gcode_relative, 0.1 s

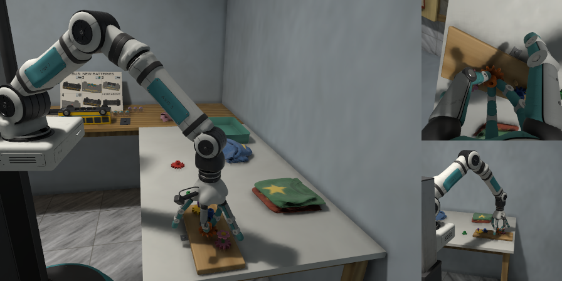R 619 -238 68, 1 2 -100, 35 94 2, 14, tips 0 -16 146, 89 -29 145, 9 12 146, -9 12 147, -98 -32 142. Camera 536 -949 589, 11 93 -35, 99 -10 4

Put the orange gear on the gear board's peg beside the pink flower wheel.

G91 G1 X1.1 Y-0.3 Z-1.3 A0.0 B0.0 C0.0 S0.4
